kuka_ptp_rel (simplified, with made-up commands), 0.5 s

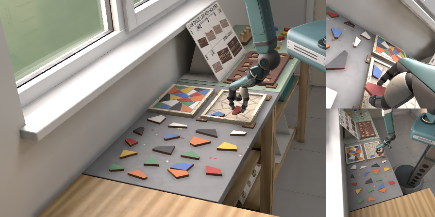R joints -31 69 124 -50 9, 390 223 65, -5 8 -100, 91 41 -1, 14, tips 15 27 124, 15 68 125, 7 44 69. Torso joints 816. Base. Camera -1030 974 866, 85 -28 -44, -34 -94 -8

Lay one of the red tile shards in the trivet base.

PTP_REL {A1 11.06, A2 0.05, A3 -4.56, A4 4.47, A5 0.19}
GRIP(0.0)
